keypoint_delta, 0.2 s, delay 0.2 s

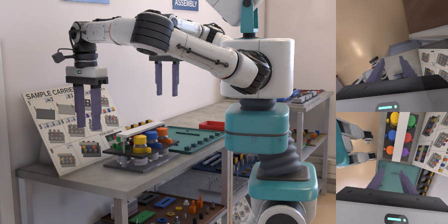R -7 213 1650, -1 100 -1, -87 -1 49, 55. L -230 248 1239, 0 100 0, -77 0 64, 54. Base. Camera 446, 0 17 99, 100 2 0

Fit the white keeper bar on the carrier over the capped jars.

R507495509502500502502501502 L500500500499501500499500500 B500500500
